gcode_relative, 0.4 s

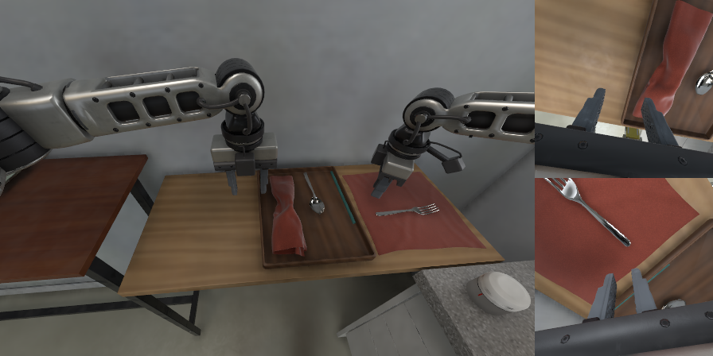R 426 -311 77, 2 1 -100, -83 56 -1, 22. L 409 7 130, 0 0 -100, -1 -100 0, 50. Base. Head -5 45. Camera 121 -7 445, 70 -6 -71, -9 -100 0

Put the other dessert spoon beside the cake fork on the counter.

T1 G91 G1 X10.8 Y34.6 Z-0.1 A0.2 B-1.2 C-13.3 S22.1
